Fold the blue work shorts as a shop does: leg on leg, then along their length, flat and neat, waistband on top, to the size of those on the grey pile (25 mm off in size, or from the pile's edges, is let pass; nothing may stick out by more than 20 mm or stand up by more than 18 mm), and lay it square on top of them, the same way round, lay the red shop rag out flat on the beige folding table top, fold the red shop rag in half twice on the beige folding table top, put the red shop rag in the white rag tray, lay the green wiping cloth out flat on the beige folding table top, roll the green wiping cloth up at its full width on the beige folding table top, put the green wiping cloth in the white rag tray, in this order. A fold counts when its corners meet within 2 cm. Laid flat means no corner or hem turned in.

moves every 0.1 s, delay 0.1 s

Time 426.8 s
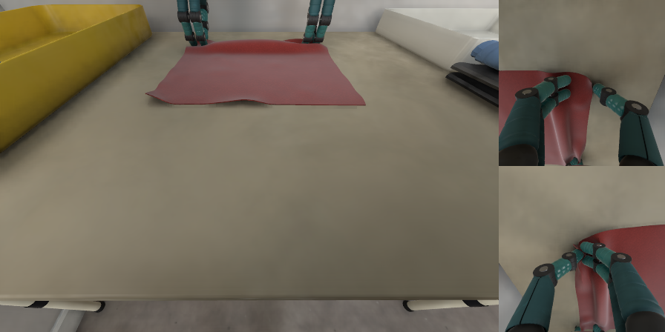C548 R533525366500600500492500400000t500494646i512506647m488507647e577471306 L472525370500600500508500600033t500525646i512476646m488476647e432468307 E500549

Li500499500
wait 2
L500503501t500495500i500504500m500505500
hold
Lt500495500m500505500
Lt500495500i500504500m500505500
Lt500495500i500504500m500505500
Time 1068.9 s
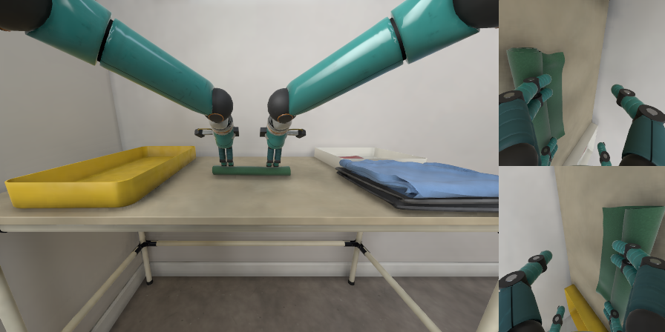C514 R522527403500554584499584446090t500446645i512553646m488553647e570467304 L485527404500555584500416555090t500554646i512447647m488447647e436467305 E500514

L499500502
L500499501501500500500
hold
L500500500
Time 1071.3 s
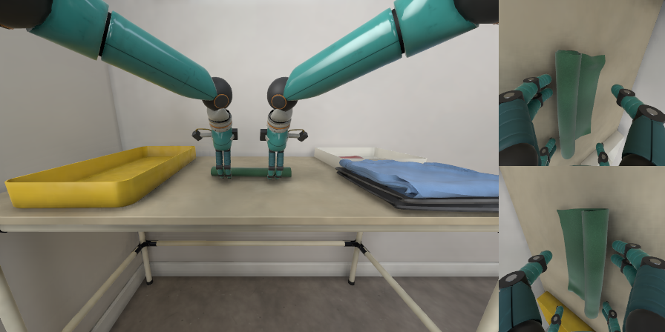C514 R522536391500581559499559419090t500446645i512553646m488553647e570465304 L484536393500581559501441581090t500554646i512447647m488447647e436467305 E500514

R500497507 L500498507
R500496507 L501495506
R500495506 L501495506
R501495506 L500495507
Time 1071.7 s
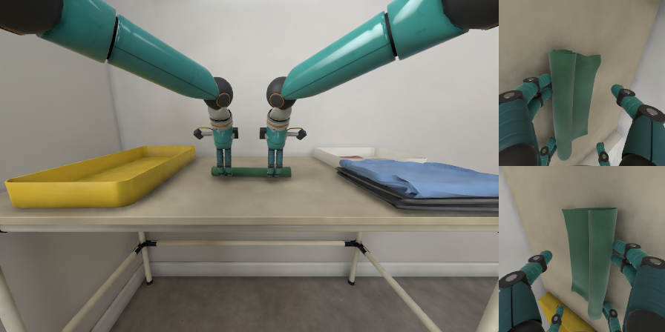C514 R522535394500581559499559419090t500446645i512553646m488553647e568467304 L485535396500581559501441581090t500554646i512447647m488447647e439468305 E500514

R501495507 L500496507
R500496507 L500496506
R499496507501500500500 L500496506501500500500
R500496507502500500500 L500495507502500500500
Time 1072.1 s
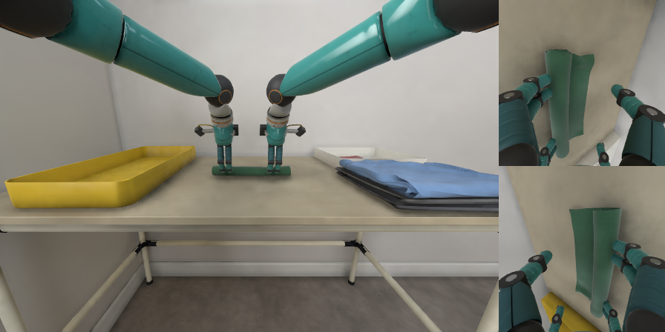C514 R522533397500581559499559419090t500446645i512553646m488553647e565467305 L485533399500581559501441581090t500554646i512447647m488447647e441469305 E500514

R500496507503500500500 L500496507503500500500
R500496507504500500500 L500496508504500500500
R500496507505500500500 L500497507505500500500
R500497507506500500500 L500497507506500500500
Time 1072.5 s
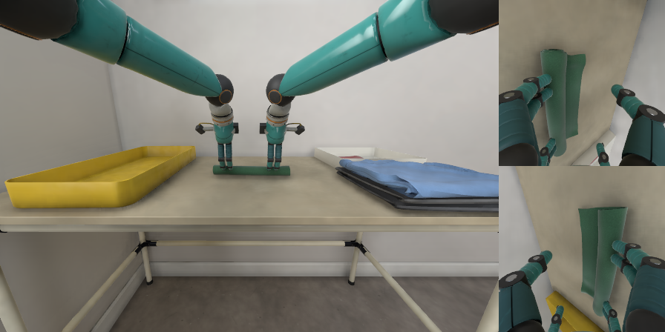C514 R522531400500578563499563422090t500446645i512553646m488553647e564468305 L485531402500578563501437578090t500554646i512447647m488447647e443469305 E500514

R500497507507500499500e500496500 L500497507506500500500
R500497507507500500500 L500497507507500500500e500496500
R500497507507500500500 L499497507508500500500
R500497507508500500500 L501495507508500500500
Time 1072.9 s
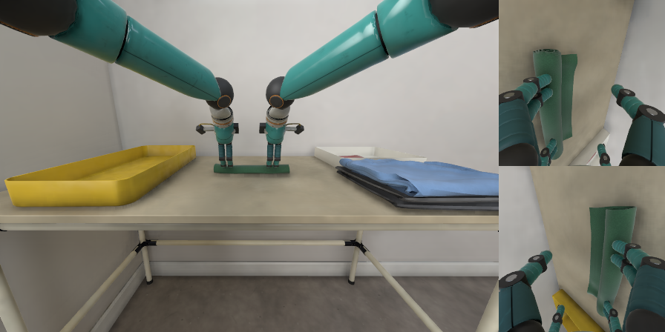C514 R522528404500571571499571429090t500446645i512553646m488553647e564466305 L485529406500571571501429571090t500554646i512447647m488447647e442468306 E500514

R499502505506500500500 L501501504506500500500
R500499504505500500500 L501499504505500500500
R500499502 L500499503503500500500
R500500501
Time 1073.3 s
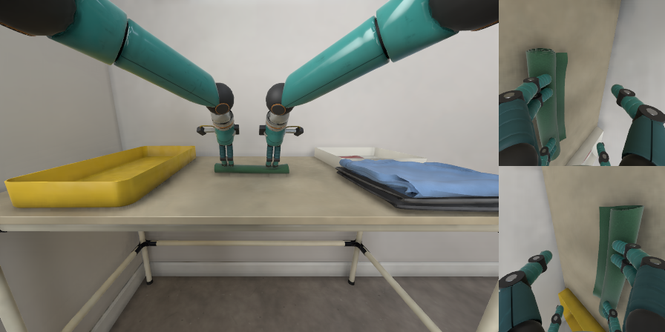C514 R522529406500565576500576435090t500446645i512553646m488553647e564467305 L485528408500565576501424565090t500554646i512447647m488447647e442468305 E500514

hold
hold
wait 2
R500500502502500500500 L499501502501500500500
R500500504503500500500 L499501504503500500500
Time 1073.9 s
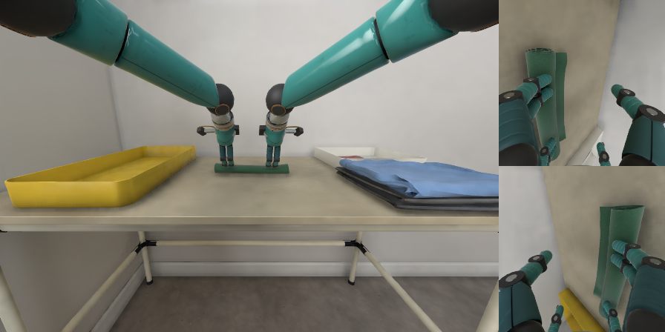C514 R522529406500564577499577436090t500446645i512553646m488553647e564467305 L485528408500564577501423564090t500554646i512447647m488447647e442468305 E500514

R500500505503500500500 L500500505504500500500
R500498506503500500500 L500498506503500500500
R500496504 L500496504
R500492501499500500500 L500493501499500500500
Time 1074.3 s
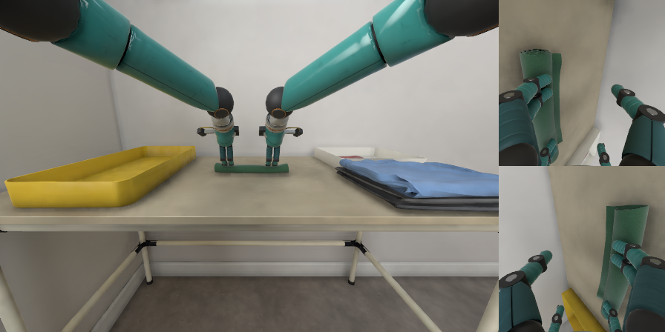C514 R522528408500561579500579439090t500446645i512553646m488553647e563468305 L485528410500561579501421561090t500554646i512447647m488447647e443470305 E500514

R500491499497500500500 L500491499497500500500
R500493496495500500500 L500492496495500500500
R501497490492501500500 L500496490492500500500
R501500485490500500500 L501500485489500500500
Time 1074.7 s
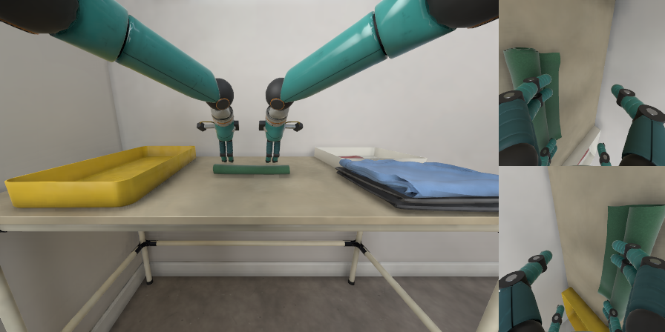C514 R522525407500565576499576435090t500446645i512553646m488553647e563466305 L485525409500565576501424565090t500554646i512447647m488447647e443468305 E500514

R500504484489500500500 L501503484489500500500
R500506485490500500500 L500505485490500500500
R500506489492500500500 L499507489492500500500
R500505492494500500500 L500506492494500500500
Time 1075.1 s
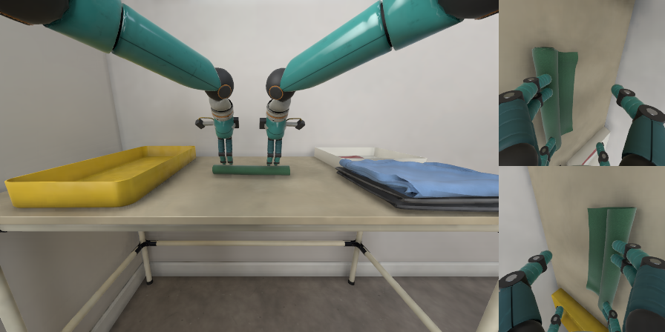C514 R522527400500576565499565424090t500446645i512553646m488553647e565464304 L485527402500576565501435576090t500554646i512447647m488447647e441465305 E500514

R500504495 L501504496
L501501499499500500500
R500500500499500500500 L500500500
hold
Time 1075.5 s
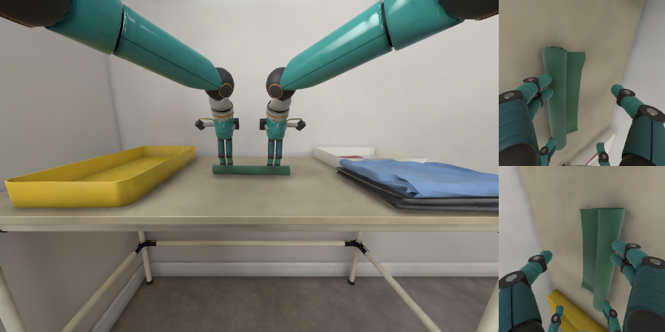C514 R522528399500579562499562421090t500446645i512553646m488553647e566464304 L485528400500579562501438579090t500554646i512447647m488447647e441466305 E500514

hold
R500503497 L499503497
R500506494 L499506494499500500500
R501508494499500500500 L499509493
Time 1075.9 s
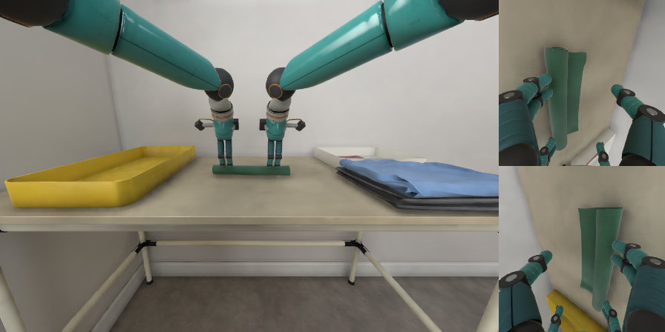C514 R522529398500579561499561421090t500446645i512553646m488553647e566464304 L485529399500579561501439579090t500554646i512447647m488447647e441466305 E500514

R500510494 L499511494499500500500
R500513497498500500500 L499513498498500500500
R501513501 L500512502
R500510504499500500500 L500509503499500500500
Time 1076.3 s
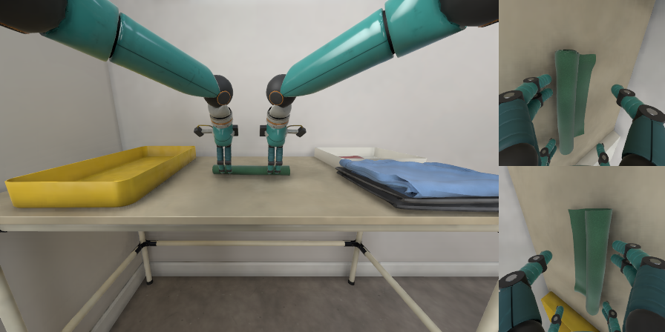C514 R522534396500580560499560420090t500446645i512553646m488553647e567466305 L484534398500580560501440580090t500554646i512447647m488447647e440467305 E500514

R500505506 L500505505499500500500
R500501507 L501501506
R500499507 L500499507
R500496506 L500497507
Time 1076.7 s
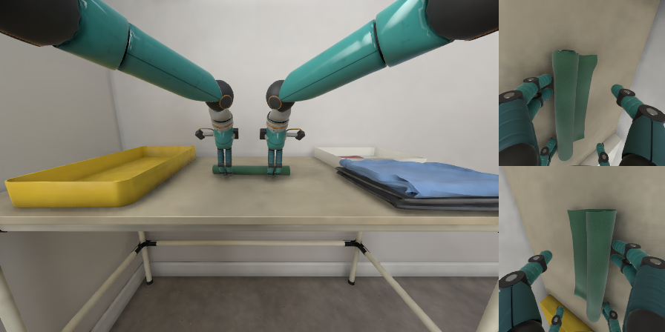C514 R522536398500581559499559419090t500446645i512553646m488553647e564469305 L485536400500581559501441581090t500554646i512447647m488447647e443471305 E500514

R500494506 L501495506
R500494507500500500500 L501494506
R499495507 L501495507
R499496507 L500496507
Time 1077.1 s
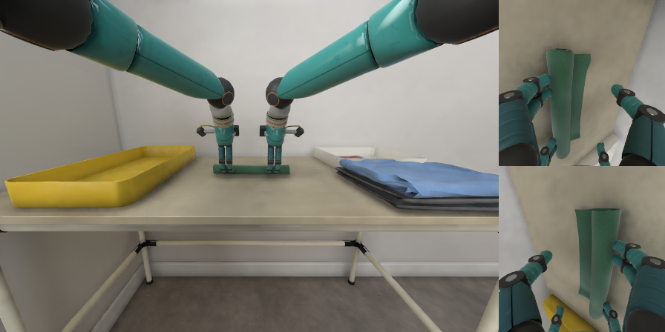C514 R522534401500581559499559419090t500446645i512553646m488553647e561470305 L485533403500581559501441581090t500554646i512447647m488447647e446472305 E500514

R500496507 L500496507
R500497507502500500500 L500496507502500500500
R500496507503500500500 L500496507503500500500
R500496506503500500500 L500497507504500500500
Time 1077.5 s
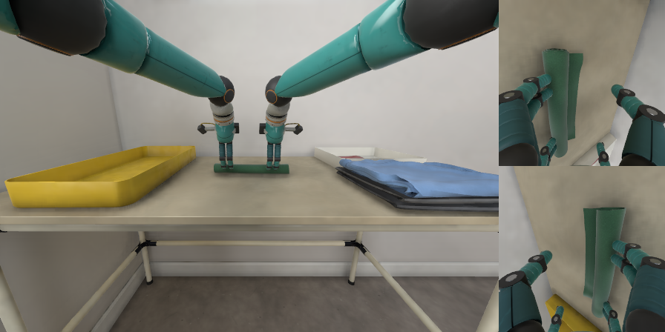C514 R522532404500580560499560420090t500446645i512553646m488553647e557472305 L485532406500580560501440580090t500554646i512447647m488447647e451473305 E500514

R500496507504500500500 L500497507504500500500
R500497507505500500500 L500497506505500500500
R500498507506500500500 L500497506506500500500
R500497507507500500500e503496501 L499497507507500500500
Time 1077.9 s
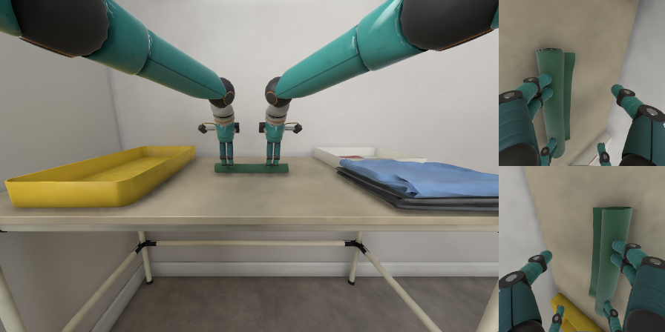C514 R522530408500576565499565424090t500446645i512553646m488553647e557472305 L485530409500576565501435576090t500554646i512447647m488447647e451474305 E500514

R500497507507500500500 L499498507507500500500e497496501
R500498507507500500500 L500498507507500500500
R500498506507500500500 L500496507507500500500
R500501505506500500500 L500501505506500500500
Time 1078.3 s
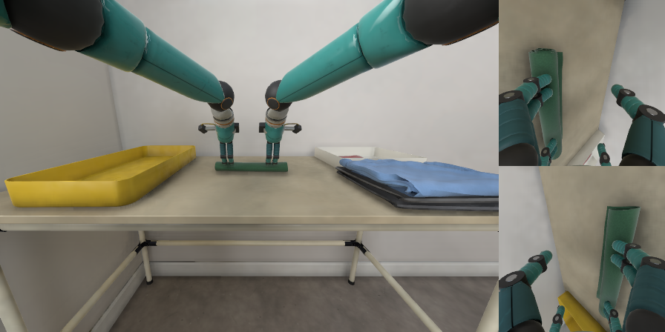C514 R522529411500568573499573432090t500446645i512553646m488553647e557470305 L485529412500568573501427568090t500554646i512447647m488447647e450472305 E500514

R500499505505500500500 L500499505505500500500
hold
L500500501
hold
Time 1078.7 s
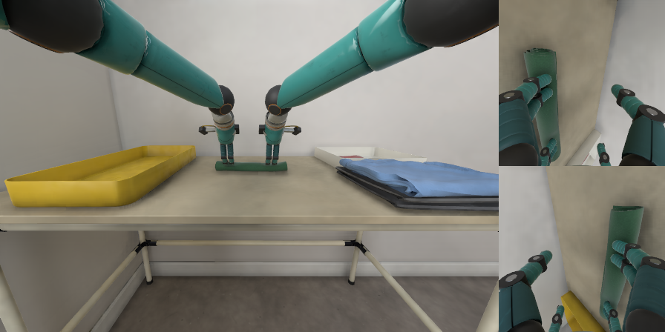C514 R522528412500564577499577436090t500446645i512553646m488553647e558471305 L485528414500564577501423564090t500554646i512447647m488447647e450472305 E500514

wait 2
Lm500500499
hold
R500500502m500500499 L500501501501500500500
R500501504502500500500 L500501503
R499501504 L500500504502500500500
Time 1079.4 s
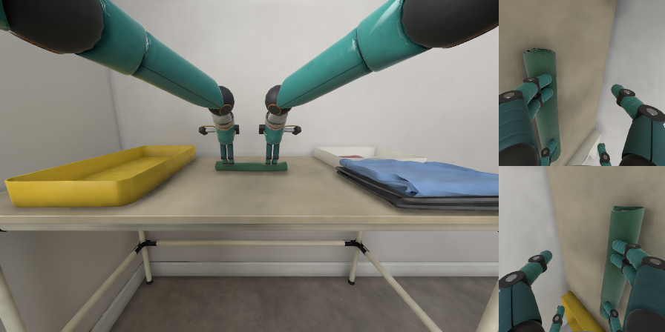C514 R522528413500564577499577436090t500446645i512553646m488552646e557471305 L485528414500564577501423564090t500554646i512447647m488447646e450473305 E500514

R500499505502500500500m500501500 L500499505503500500500
R500495504 L500496504501500500500
R500492501500500500500 L500493502499500500500
R501491499498500500500 L499491499498500500500
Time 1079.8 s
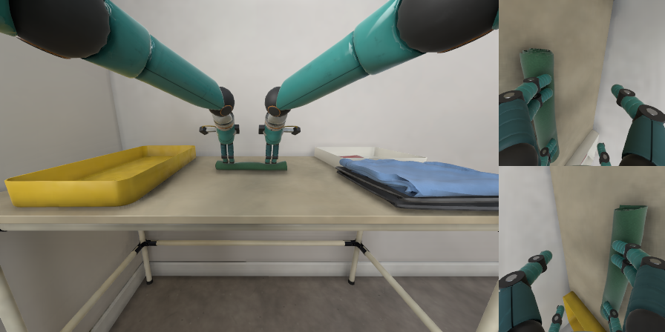C514 R522527414500562578500578438090t500446645i512553646m488553646e556472305 L485527416500562578500422562090t500554646i512447647m488447646e451474305 E500514

R501493496496500500500 L499492497496500500500
R500496491493500500500 L500495492493500500500
R500499486491500500500 L501499486492500500500
R500502485491500500500 L500502484492500500500
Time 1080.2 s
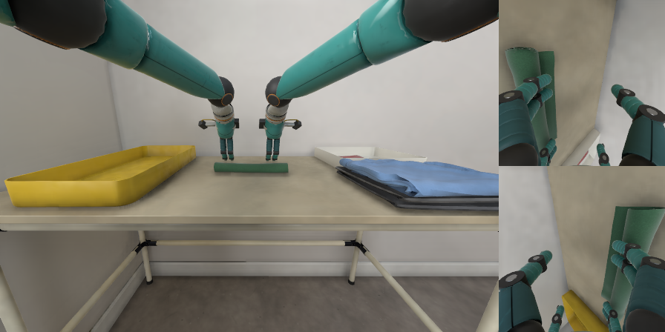C514 R522525411500568573499573432090t500446645i512553646m488553646e557470305 L485525413501568573500427568090t500554646i512447647m488447646e451471305 E500514

R500504486492500500500 L499505485491500500500
R499506488493500500500 L500506488492500500500
R499506491494500500500 L501507491494500500500
R500505495496500500500 L500505495496500500500
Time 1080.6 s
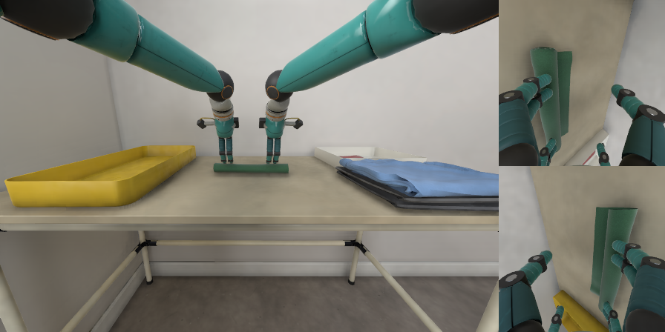C514 R522527406500576565500565424090t500446645i512553646m488553646e560468305 L485527407500576565501435576090t500554646i512447647m488447646e447469305 E500514

hold
hold
hold
R500500499
L500500499 B501500500
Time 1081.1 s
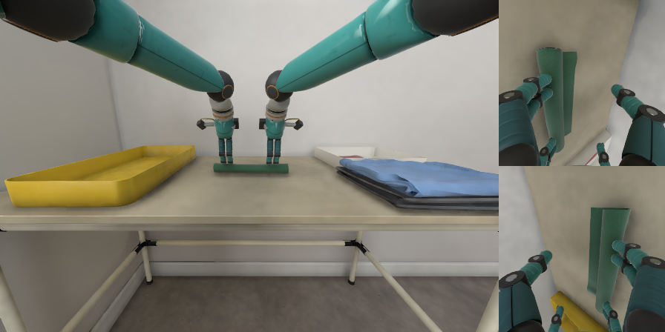C514 R522528405500578563500563422090t500446645i512553646m488553646e559468305 L485528406500578563501437578090t500554646i512447647m488447646e448469305 E500514

R501500498 L500500497 B502500500
R500500497 L500500497 B503500500
R500500496 L500500497 B504500500
R500500495 L500500495 B505500500
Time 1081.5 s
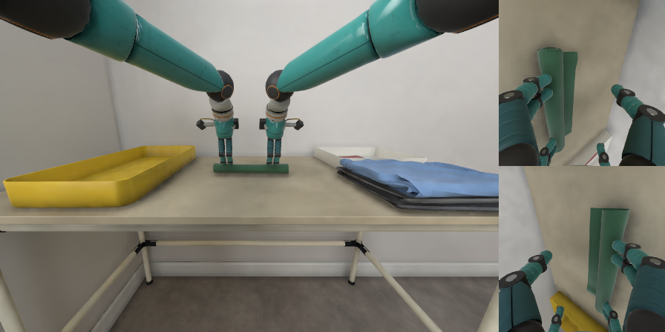C514 R522528404500578563500563422090t500446645i512553646m488553646e561467305 L484528405500578563500437578090t500554646i512447647m488447646e446469306 E500514

R500500494 L500500494 B506500500
R500500494 L500500494 B507500500
R500500493e505492499 L500500493 B508500500
R500501492 L500500492 B509500500
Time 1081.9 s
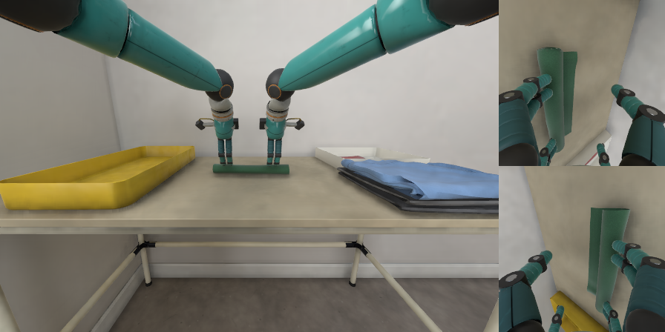C514 R516523406500577563500563423090t500446645i512553646m488553646e558461310 L479523408500578563500437578090t500554646i512447647m488447646e437462311 E500514

R500500491 L500500491 B509500500
R500501490 L500502489 B510500500
R500499489 L500500489e491490499 B511500500
R500500488 L500500489 B512500500
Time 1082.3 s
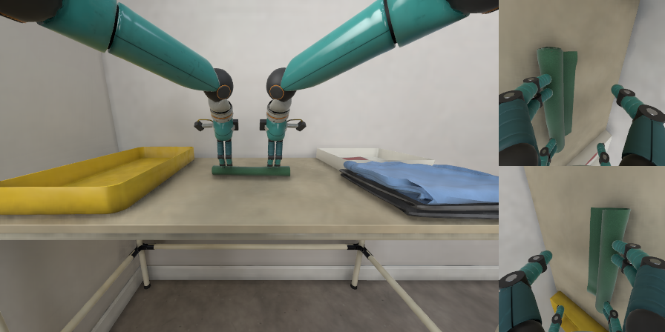C514 R518525398499577563500563423090t500446645i512553646m488553646e564460306 L481525399500578563500437578090t500554646i512447647m488447646e436461305 E500514

R500501487 L500500488 B512500500
R500498488e506489498 L500498488 B513500500
R500501486 L500500486 B513500500
R500500487 L500501486 B514500500
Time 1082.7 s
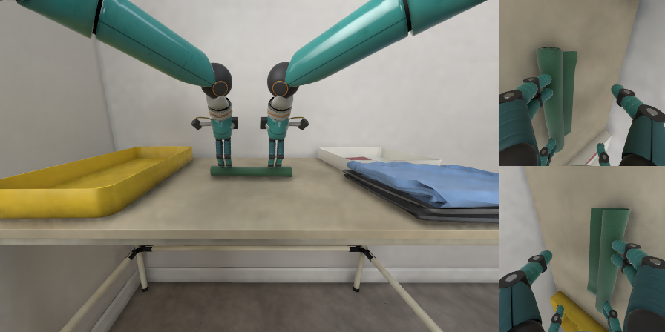C514 R518524392500577563500563423090t500446645i512553646m488553646e568455304 L481524393500578563500437578090t500554646i512447647m488447646e432456304 E500514

R500501486 L499501485 B515500500
R500501485 L500500485 B515500500
R500500485 L500500485 B515500500
R500500484 L500500484 B516500500
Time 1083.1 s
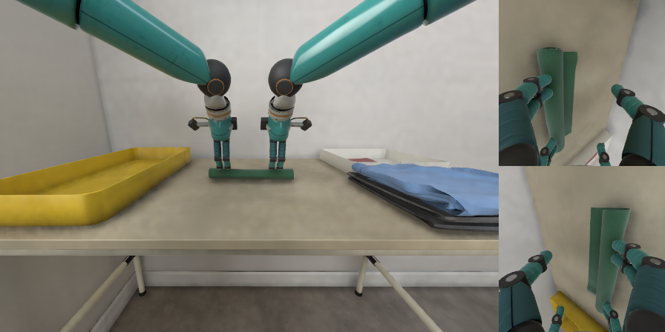C514 R519518385500577563500563423090t500446645i512553646m488553646e571446302 L481518386500578563500437578090t500554646i512447647m488447646e428447303 E500514

R500500484 L500500484 B517500500
R500500484 L500501485 B517500500
R500500484 L500501484e495491497 B516500500
R500500483 L500500483 B516500500
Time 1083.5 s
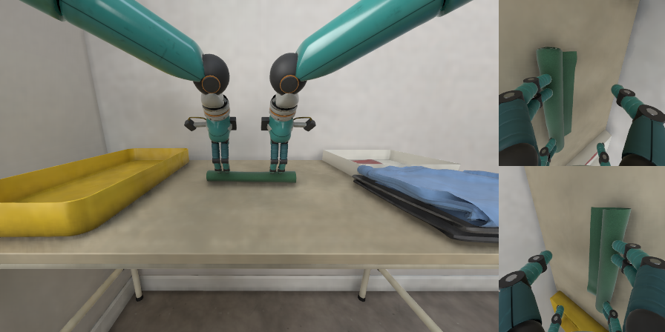C514 R519524378500577563499563423090t500446645i512553646m488553646e575449301 L482524380501578563501437578090t500554646i512447647m488447646e425451303 E500514

R500500483 L500499483 B517500500
R500501484 L500501483 B517500500
R500501484 L500500484 B517500500
R500500483 L500499483 B517500500
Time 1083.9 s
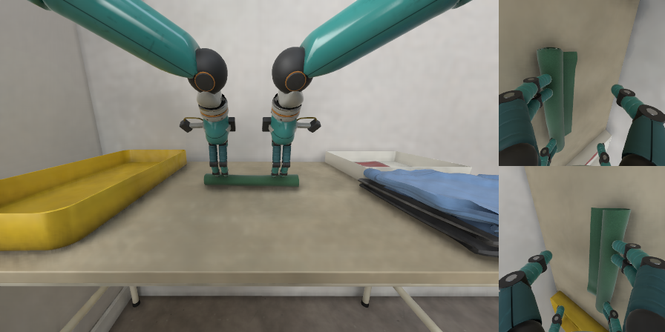C515 R519525372500577563500563423090t500446645i512553646m488553646e578448301 L481525373500578563500437578090t500554646i512447647m488447646e422449302 E500514

R500499483e503493498 L500499483 B517500500
R500500484 L500500484 B517500500
R499500485 L500501485 B516500501
R500502484 L500502485 B516500501
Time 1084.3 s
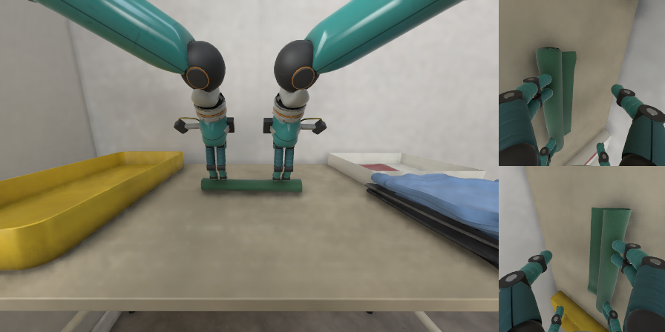C514 R518523365500577564500564423090t500446645i512553646m488553646e580444301 L481522367500578563500437578090t500554646i512447647m488447646e420445302 E500514

R500499484 L500499484 B516500500
R500499485 L500499485 B515500499
R500500486 L500500486 B514500500
R500500486 L500500486 B514500500
